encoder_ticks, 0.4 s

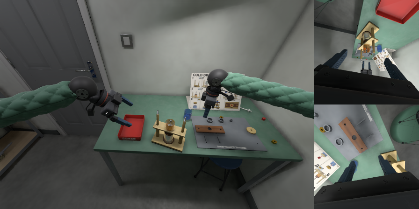R joints 69 69 -71 125 83 -94 -6, 618 -351 217, 0 0 -100, -87 49 0, 68. L joints 73 57 -72 136 90 -58 -19, 559 69 304, 9 -65 -75, 99 -3 15, 109. Torso joints 680. Base. Camera 146 -11 690, 76 -9 -64, -12 -99 0
2837,2828,1240,3465,2995,981,1980,68,2883,2699,1227,3593,3072,1391,1833,109,680,0,0,2048

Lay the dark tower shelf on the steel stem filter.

2797,2874,1202,3421,2952,1061,1759,71,2883,2699,1227,3593,3072,1391,1833,109,680,0,0,2048
